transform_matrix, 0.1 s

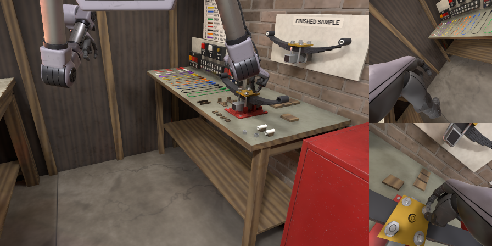R 433 -512 984, 2 2 -100, 27 -96 -1, 3, tips 13 34 123, 22 59 125, 5 44 63, -12 42 56, -28 40 50. L 441 300 1143, 0 0 -100, -100 1 0, 38, tips 15 -10 115, 24 -82 117, 5 -43 74, -11 -40 66, -27 -38 59. Base. Camera -770 -140 1353, 91 -1 -41, -1 -100 -1
right matrix: 0.963 0.269 0.018 0.433 0.269 -0.963 0.017 -0.512 0.022 -0.012 -1.000 0.984; gripper: 0.003; thumb: 0.013 0.034 0.123; index: 0.022 0.059 0.125; middle: 0.005 0.044 0.063; ring: -0.012 0.042 0.056; little: -0.028 0.040 0.050
left matrix: -0.006 -1.000 0.002 0.441 -1.000 0.006 0.002 0.300 -0.002 -0.002 -1.000 1.143; gripper: 0.038; thumb: 0.015 -0.010 0.115; index: 0.024 -0.082 0.117; middle: 0.005 -0.043 0.074; ring: -0.011 -0.040 0.066; little: -0.027 -0.038 0.059
base: 0.000 0.000 0.000

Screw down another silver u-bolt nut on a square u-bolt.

right matrix: 0.994 -0.111 0.010 0.433 -0.111 -0.994 -0.005 -0.509 0.011 0.004 -1.000 0.984; gripper: 0.000; thumb: 0.015 0.038 0.122; index: 0.022 0.055 0.124; middle: 0.005 0.045 0.063; ring: -0.012 0.043 0.056
left matrix: -0.007 -1.000 0.001 0.441 -1.000 0.007 0.001 0.300 -0.001 -0.001 -1.000 1.143; thumb: 0.016 -0.010 0.115
